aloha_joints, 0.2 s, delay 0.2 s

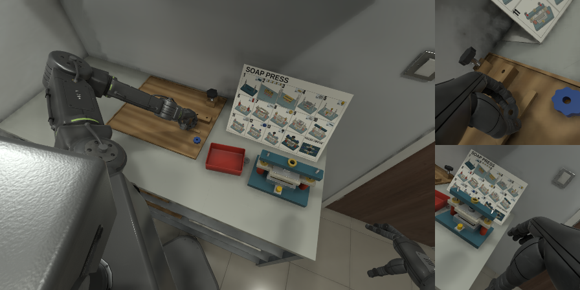R joints 62 54 -49 98 95 -68 -4, 542 -187 251, -10 26 -96, 72 68 12, 81, tips 13 -10 103, 18 89 104, 3 90 105, -11 90 102, -24 88 86. L joints 55 98 -95 113 28 -31 79, 375 495 32, 0 -1 -100, -93 -37 0, 21, tips 13 -22 104, 20 -54 105, 5 -56 105, -8 -35 47, -18 -35 43. Torso joints 789. Base. Camera 187 -57 753, 29 47 -83, 88 -47 4
[0.953, 1.712, -1.655, 1.973, 0.496, -0.546, 1.379, 0.26, 0.013, -0.022, 0.104, 0.020, -0.054, 0.105, 0.005, -0.056, 0.105, -0.008, -0.035, 0.047, -0.018, -0.035, 0.043, 1.088, 0.946, -0.848, 1.707, 1.657, -1.182, -0.078, 1.00, 0.013, -0.010, 0.103, 0.018, 0.089, 0.104, 0.003, 0.090, 0.105, -0.011, 0.090, 0.102, -0.024, 0.088, 0.086, 0.789, 0.000, 0.000, 0.000]

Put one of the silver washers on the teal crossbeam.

[1.019, 1.697, -1.497, 2.198, 0.641, -0.873, 1.347, 0.07, 0.014, -0.033, 0.101, 0.019, -0.047, 0.103, 0.005, -0.051, 0.103, -0.008, -0.035, 0.047, -0.018, -0.034, 0.044, 1.089, 0.945, -0.848, 1.705, 1.657, -1.183, -0.079, 1.00, 0.013, -0.010, 0.103, 0.018, 0.089, 0.104, 0.003, 0.089, 0.105, -0.011, 0.090, 0.102, -0.024, 0.088, 0.086, 0.789, 0.000, 0.000, 0.000]
